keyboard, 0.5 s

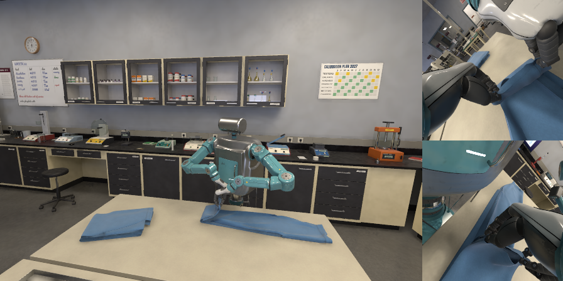R 89 656 1351, -9 100 2, 96 9 -25, 0, tips 11 38 124, 21 46 124, 4 48 126. L 63 655 1225, -12 99 2, 98 12 -15, 0, tips 16 -37 125, 21 -53 126, 6 -50 127. Base. Camera 778, 0 18 98, 100 -1 0

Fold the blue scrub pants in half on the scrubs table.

R> d41 f24 s7 i1 e1 j3 L> d42 f24 s7 j4
